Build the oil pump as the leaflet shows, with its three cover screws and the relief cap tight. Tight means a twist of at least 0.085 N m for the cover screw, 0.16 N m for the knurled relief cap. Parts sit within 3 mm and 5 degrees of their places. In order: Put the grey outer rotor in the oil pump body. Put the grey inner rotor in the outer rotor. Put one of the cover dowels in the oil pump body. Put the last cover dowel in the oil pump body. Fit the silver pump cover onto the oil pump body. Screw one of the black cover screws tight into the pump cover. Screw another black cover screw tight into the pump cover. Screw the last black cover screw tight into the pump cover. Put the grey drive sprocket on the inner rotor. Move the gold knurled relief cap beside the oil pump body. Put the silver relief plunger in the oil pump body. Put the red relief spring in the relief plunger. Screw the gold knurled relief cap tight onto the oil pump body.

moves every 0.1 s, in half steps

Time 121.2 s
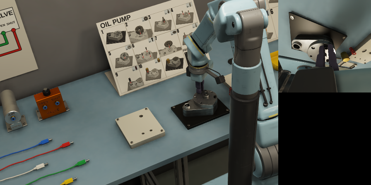C538 R531727537500600501560499580008e554619484

R498500502500610500500
R497500504500612500500
R497500504500612500500
R499500504500616500500
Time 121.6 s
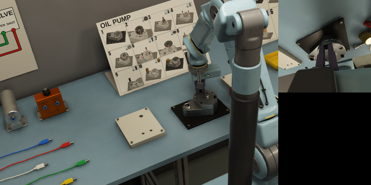C538 R531727538501600501600499507008e548619482

R499500504500616500500
R501502504500616500500
R501502504500614500500
R501502504500616500500
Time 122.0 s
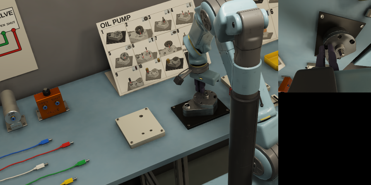C538 R531727539501600500568500426008e542620481

R504502503502616500500
R504502503502618500500
R504502503500616500500
R504502501500616500500
